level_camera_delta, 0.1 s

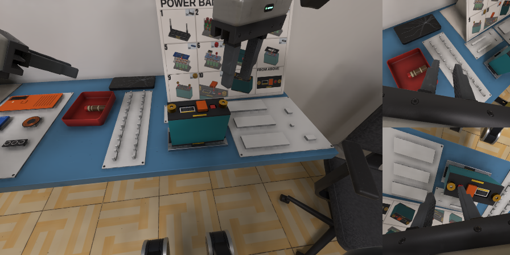R 86 148 265, 0 100 0, -81 0 -59, 40. L -264 155 307, 45 68 57, 78 0 -62, 25. Base. Camera 329, 0 74 67, 100 0 0

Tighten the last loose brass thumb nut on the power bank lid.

R542474487500500500500 L500500500 B500500500
